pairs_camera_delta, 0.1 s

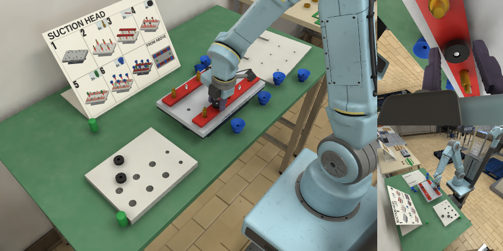R 97 -59 958, 0 68 74, -63 -57 53, 38. Base. Camera 769, 0 -68 -73

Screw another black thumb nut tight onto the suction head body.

position x=+6 y=-6 z=+5 rotation rx=+0.0 ry=-18.6 rz=-20.0 | base forward=+0 left=+0 turn_left=+0.0
